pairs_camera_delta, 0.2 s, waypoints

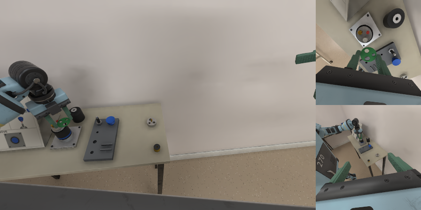R 308 -63 293, -86 7 50, 31 -71 63, 110. L -371 60 571, 0 70 72, 68 -52 52, 45. Base. Head 4 46. Camera 601, 0 -70 -72

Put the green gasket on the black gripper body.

L: position x=-27 y=-6 z=+3 rotation rx=+0.0 ry=-11.1 rz=-10.8 grip=-10 | base forward=+0 left=+0 turn_left=+0.0
